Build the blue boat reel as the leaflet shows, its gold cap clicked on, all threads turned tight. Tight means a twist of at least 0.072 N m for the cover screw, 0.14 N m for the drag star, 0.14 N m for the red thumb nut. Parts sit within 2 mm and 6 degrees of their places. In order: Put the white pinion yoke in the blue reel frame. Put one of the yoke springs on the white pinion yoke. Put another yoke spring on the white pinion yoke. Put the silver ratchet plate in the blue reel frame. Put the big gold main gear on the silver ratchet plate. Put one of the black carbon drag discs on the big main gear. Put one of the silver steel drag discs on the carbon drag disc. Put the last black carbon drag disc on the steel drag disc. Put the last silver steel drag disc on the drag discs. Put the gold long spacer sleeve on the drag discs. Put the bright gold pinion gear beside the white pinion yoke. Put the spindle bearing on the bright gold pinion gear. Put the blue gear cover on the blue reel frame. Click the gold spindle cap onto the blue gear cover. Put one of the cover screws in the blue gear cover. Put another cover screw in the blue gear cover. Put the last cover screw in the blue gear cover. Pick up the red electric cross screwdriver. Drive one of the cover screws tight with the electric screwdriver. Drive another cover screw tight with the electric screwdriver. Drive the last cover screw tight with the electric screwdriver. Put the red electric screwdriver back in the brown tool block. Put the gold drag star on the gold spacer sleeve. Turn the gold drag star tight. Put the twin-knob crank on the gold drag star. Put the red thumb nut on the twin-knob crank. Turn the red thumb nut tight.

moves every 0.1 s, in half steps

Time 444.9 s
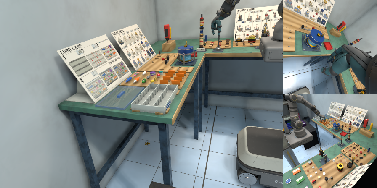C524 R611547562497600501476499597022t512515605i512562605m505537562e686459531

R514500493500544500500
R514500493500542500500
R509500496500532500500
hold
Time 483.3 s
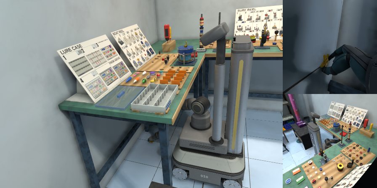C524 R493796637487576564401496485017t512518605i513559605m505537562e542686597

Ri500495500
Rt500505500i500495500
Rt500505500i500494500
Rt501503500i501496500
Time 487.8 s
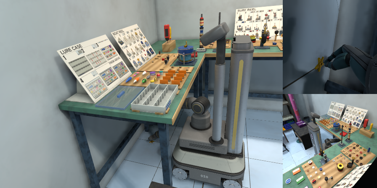C524 R493791633487576564401496485000t512535604i517541605m506536556e539680597

Rm500500497
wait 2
Rt502504499i498499499
Rt501485503i497518503m500500503
Rt499472502i496539501m500500505
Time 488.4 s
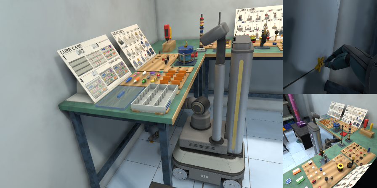C524 R493791633487576564401496485000t512534605i515545606m506536554e539680597

Rt500463501i498542499m500499506
Rt501470498i499530497m500500505
Rt502477496i500516496m500501504
Rt501487497
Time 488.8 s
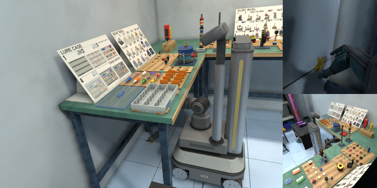C524 R493791633487576564401496485051t513498605i513586605m506536561e539680597

Rt500492498
Rt500498499i500499500
R500500500t500508499i500490498
R500504500t500513495i500484491
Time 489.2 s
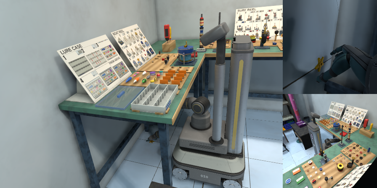C524 R493791633487576564401496485052t513495604i513582604m506537562e539680597

R500506500t500515489i500484487
R500508500t500513488i500489489
R502508499t500511491i500490495
R502510499t501511495i501490498
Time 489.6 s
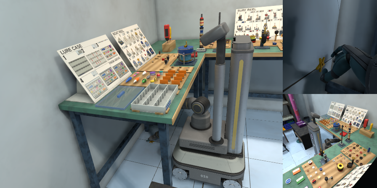C524 R493792633487576564401496485027t513511592i513565592m506537562e540681597

R500510500t500510498i501489500
R500510500t501510499i501495500
R498508501t501509500i501495500
R500510500t500500501i500499499
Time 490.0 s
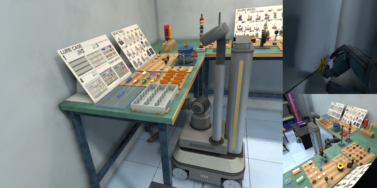C524 R493794633487576564401496485012t514522591i514557592m506537562e540683597

R500510500t500497499i501496498m500500499
R500510500t500497500i500498500m500500501
R500508500t500503500
R500508500m500500501
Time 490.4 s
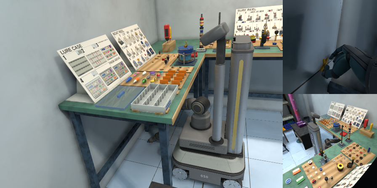C524 R493795633487576564401496485012t514521591i515555591m506537563e540684596

R500508500
R500510500t500502499i500497499m500500499
Ri500499500m499500500
Ri500498500
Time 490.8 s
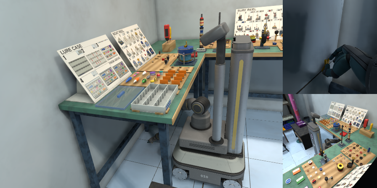C524 R493797633487576564401496485009t514524590i515553591m505537562e540686596

Rt501504499i501496499m500500498
Rt501500500i500501500m501500500
hold
Rt500499501m500500501
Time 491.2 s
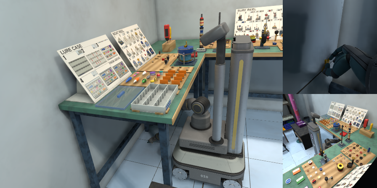C524 R493797633487576564401496485008t515525590i515554591m506537562e541686596

hold
R500502500499500503500
R500504500499500506500
R500508500498500508500
R502508499499500506500
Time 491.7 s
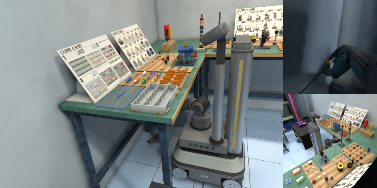C524 R493797634486576563401494485008t515525591i515554591m505537562e541687596

hold
R500502500
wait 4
R500502500
hold
Rt500499499
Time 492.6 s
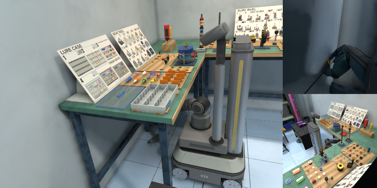C524 R493798633485576563401493485008t514525590i515554591m505537562e542688596

hold
Rt501500500
Rt500504500i500496500
Rt500504501
Ri500495500
Rt501503500i501495500
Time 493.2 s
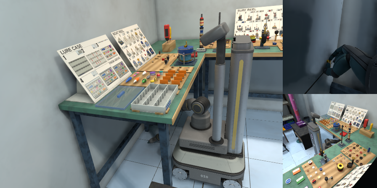C524 R493798633485576563401493485004t514527590i515551591m505537562e542689596

Rt501502500i501495500
Rt501498500i501495500
Rt500496500i500495500
Rt500499500i500499500
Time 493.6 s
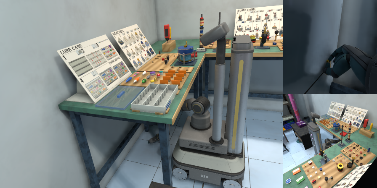C524 R493798633485576563401492485002t515527590i516546592m505537562e542689596

Rt500504499i500498498m500500499
Rt501507498i501497497m500500497
R500502500
Ri501496498m500500497
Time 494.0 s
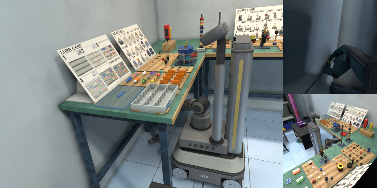C524 R493798633485576563401493485001t514528590i516546591m505537560e542689596

Rm500500497
hold
Rm500500497
hold
R500500500
Rm500500498
R500498500
R500496500
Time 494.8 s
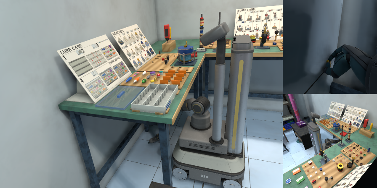C524 R493798633485576563401493485001t514528590i516546591m505537554e542689596

R500492500t501504498m500501499
R498486501t501502499i500498499m500501500
R498482501t500502499m500500501
R498480501m500500502
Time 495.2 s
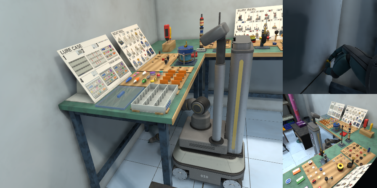C524 R493797633485576563401493485001t515528590i516546591m505538554e541687597

R500480500m500499503
R500484500
hold
hold
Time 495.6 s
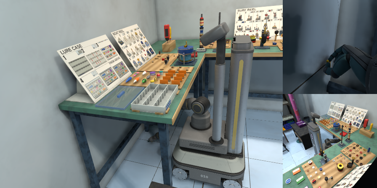C524 R493794633485576563401493485001t515528590i516546591m505537557e541684597

hold
hold
R502500499e487500485
Re467506459
Re454508432
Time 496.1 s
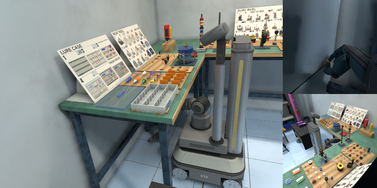C524 R493794633485576563401493485001t515528590i516546591m505536557e539684595

Re449516414
Re453526406
Re461534401
Rt500504499i500497499e471540401
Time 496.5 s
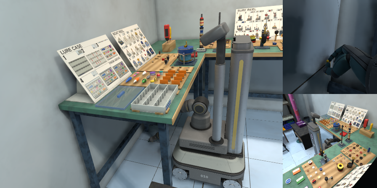C524 R493795633485576563401493485001t515528590i516546591m505536557e532688582

R496494501500502500500t500504498m500501499e481538409
R493492497493506500500t500505498i501496498m500501498e487518439
R493488493486510497500
R492486488479514497500t501503498i501497498m500500498
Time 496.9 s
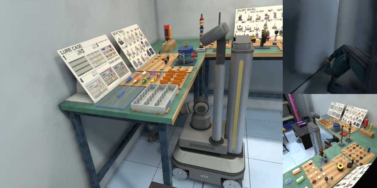C524 R493794633486578561401492487001t514528590i516546592m505537555e529691571

R492486488475516495500t500502499i500498499
R491486487472518495500m500500501
R493486486471520496500
R493484486469520497500m500500502
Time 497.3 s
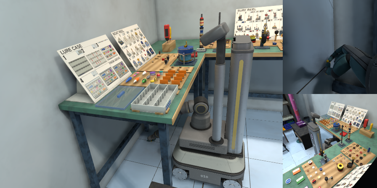C524 R491792631493586550400494497001t514528590i516546592m505537555e527685572

R492484484466522499500
R490484485464522500500
R492486484462522502500
R492488484462522502500
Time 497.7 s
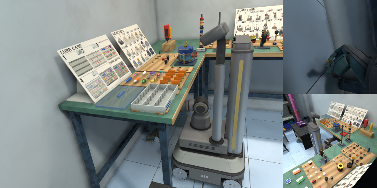C524 R490790629498594534401494510001t514528590i516546592m505537556e527679577

R490488482461524503500t501503499m500500501
R490488482459524504500
R489488481460524505500t500502499
R489488481460526508500t500502499
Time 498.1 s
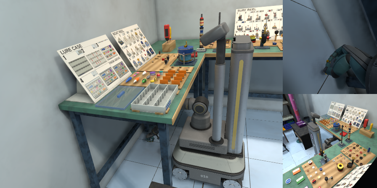C524 R489788626499599514403496524001t515528590i516546592m506537557e530673585

R489490481461526510500
R490492482459526511500
R490494482460526513500e528494541
R490492482460526515500e527502540
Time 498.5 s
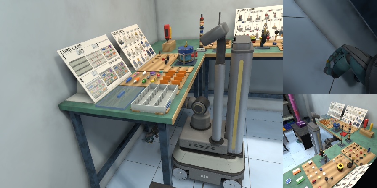C524 R488787623494600493408497538001t514528590i516546592m506537557e534671592

R490494482460528515500
R492496481459528518500
R492496481462528519500
R494498480463526520500
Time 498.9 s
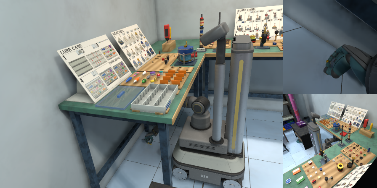C524 R486786620483595474415499552001t514528590i516546592m506537557e538672597

R493498478464526522500
R494500480464526522500
R494500480465526524500
R494502480468526524500
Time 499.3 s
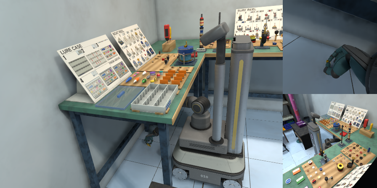C524 R485786617468586460423500564001t514528590i516546592m506537557e542675601

R494504480469526526500
R495506482471524525500
R492506481472524526500
R494506480474524525500e516538501
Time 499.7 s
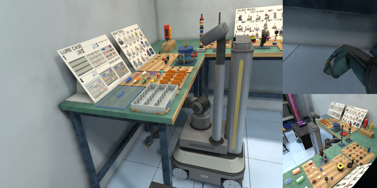C524 R484787614451573453432502573001t514528590i516546592m506537557e546681603

R495506482476524526500e512540497
R495506482478522525500
R495508482480520524500
R494508485481520522500
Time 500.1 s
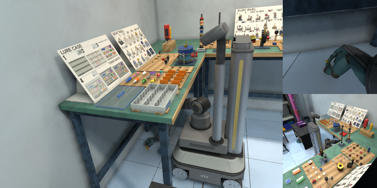C524 R483788611436560451441503581001t514528590i516546592m506537557e548687603

R495510486484518523500
R495510486486518522500
R497508488486516519500
R498506489
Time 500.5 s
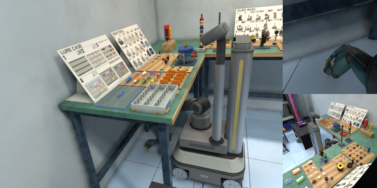C524 R482789609426548454449503586001t514528590i516546592m506537557e551694601

hold
hold
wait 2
R500500500
R500502500
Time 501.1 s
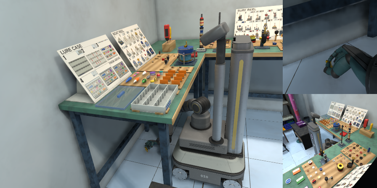C524 R482790608423545454451504587001t514528590i516546592m506537557e551695601

R500504500
R500506500
R500506500
R500506500
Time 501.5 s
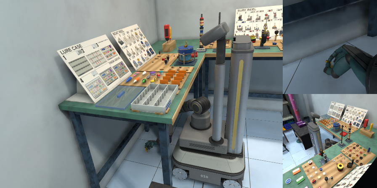C524 R482791608423545454451504587001t514528590i516546592m506537557e551696601

hold
R500500500
R500498500
Rt500502500i500498500
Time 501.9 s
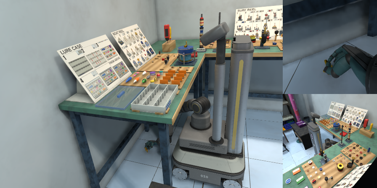C524 R482791608423545454451504587000t515530590i516545591m506537557e551697600

hold
hold
Rt500502500
R501500502t500502499i500498499
R504500502501500502500t500503499i500497499m500500499
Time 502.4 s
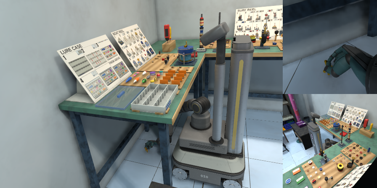C524 R482791608423545454451504587000t515532590i516543591m506537557e551696600

R505502504i501497498
R508502504t501503499i501496498m500500498
R509504506t501504499m500500498
R512504507m500500498
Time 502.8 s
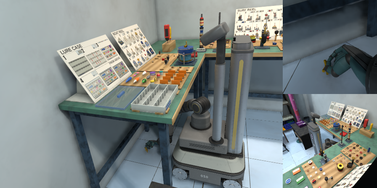C524 R483791609423544455451503587000t515533590i517542591m506537555e552697600

R512506507m500501498
R512506507i500496498
R512506507
R509506506
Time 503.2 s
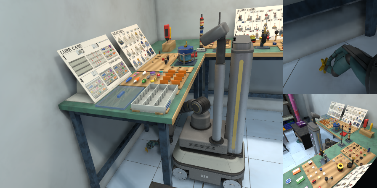C524 R485792610423545455451503587000t515533590i516542591m506538553e553698601

R508506504t500504498
hold
hold
R501500502
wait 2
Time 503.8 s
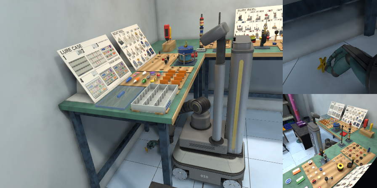C524 R486793611423545455451503587000t515533590i516542591m506538553e553699601

hold
Ri501497498
Rt500497501i499505501m500499502
Rt499487502i498518501m500499503
Rt498480502i497522501m500500507
R500500500t499483501i498520500m500500505
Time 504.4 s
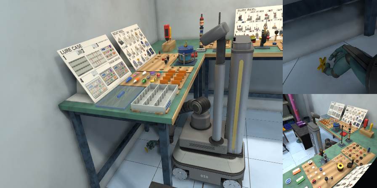C524 R486793611423545455451503587010t514523592i515555592m506537556e553698601

Rt499488500i498511499m500500505
Rt500495498i499505499m500499504
Rt500498499
hold
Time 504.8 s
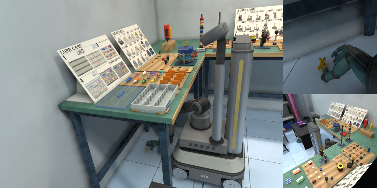C524 R486793611423545455451503587027t513512591i513567591m506536562e553699601

hold
R501488502502500496500
R504476502505500489500t500503500i500497500
R502466503511500480500t501505500i501495500
R500464500517498472500
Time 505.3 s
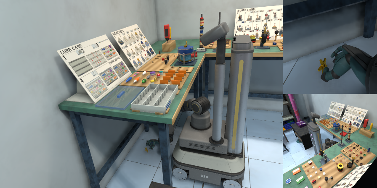C524 R486790611425549456451503587024t513514591i513564591m506536563e552694603

R494466495521498466500i501495500
R485472489523498463500i500495500
R479480483523498463500i500495500
R472488480523498463500t500502499i500495500
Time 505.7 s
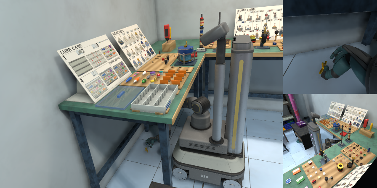C524 R485786610436566462451502587017t514518591i514558591m506536563e546681603

R471492479523498463500t500503499i501495500
R469496480523498463500t500504500i500495500
R472506480519498470500t500504500i500495500
R475516481514498478500t500504500i500495500
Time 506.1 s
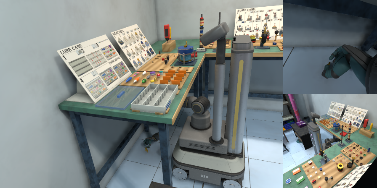C524 R480786607450581470450501587011t514521590i515553591m506536563e538674597

R484528487i501495500
R490532492t501503500i501495500
R498526497t501503500i501495500
Rt500504500i500495500
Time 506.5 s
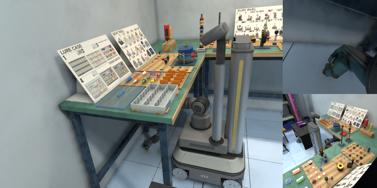C524 R478790606455585473450501587004t515525590i516547592m506536562e535677593

R503508501t500504500i500495500
R507506503t500504500
R509506503t500504500
R512506504t500504500
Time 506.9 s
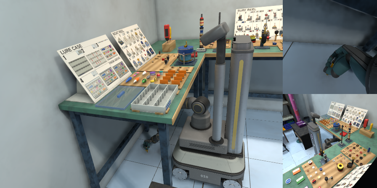C524 R479790606455585473450501587000t515529590i516543592m506536560e536677593

R512506504t500504500
R512506504t500505500
R512506504t500505500
R512506504t500500499i500499499
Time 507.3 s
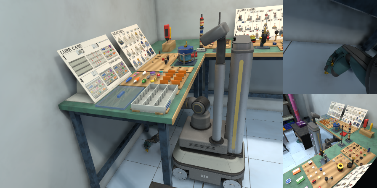C524 R480790607455585473450501587000t515533591i516543592m506536560e536677594

R511506505t501502498i501496498m499500501
R511506505t501503498m500500498
Ri501496498
R506502501m500500497
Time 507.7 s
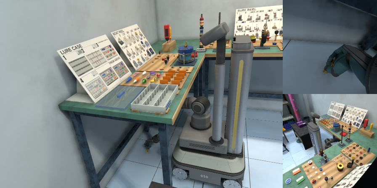C524 R482791608455585473450501586000t515533590i516542592m506536559e537678595

R503488501502502496500
R504476502507502488500m500500498
R505470504513500479500i500497498m500501498
R508472504518500473500
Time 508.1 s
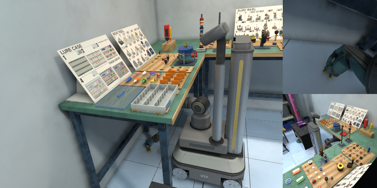C524 R483789608459588476450501587000t515533590i516542592m505537556e535674593

R511476505521500466500
R513480505524500464500
R514482507523500463500
R514482507523500463500
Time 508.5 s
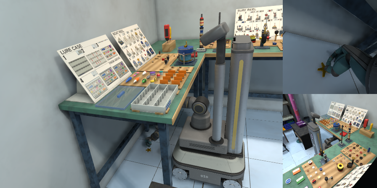C524 R485786609475596486450500587000t515533591i516542591m505537555e529667584

R513482508525500461500
R513484508524500464500
R508486504518500473500
hold
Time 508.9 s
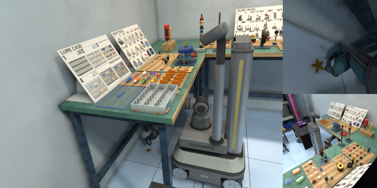C524 R487784611494600498450499587000t515533591i516542591m505537555e524665570

hold
hold
hold
hold
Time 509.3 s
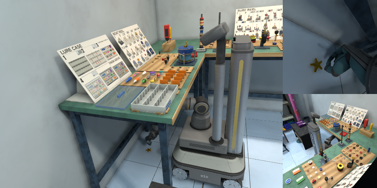C524 R487783611497600500450499587000t515533591i516542591m505537555e523665566

R506476498
R511452495
R517428493
R520418491
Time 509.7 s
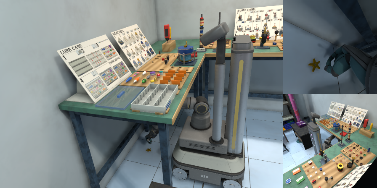C524 R489777610497600500450499587000t515533591i516542591m505537555e523659566

R520418491
R519426492
R514448495
R508472497
